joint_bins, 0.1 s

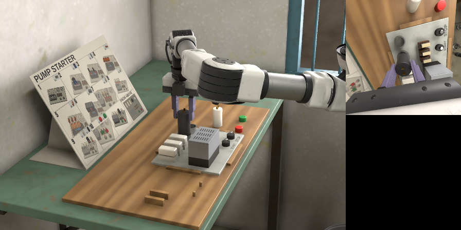R joints -51 102 91 103 78 86 29, 739 -13 102, 0 0 -100, -99 -16 0, 37. Torso joints 588. Camera -35 1311 791, 48 -78 -41, -86 -51 -3

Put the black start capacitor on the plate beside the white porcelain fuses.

128 127 129 129 129 127 128 65 128
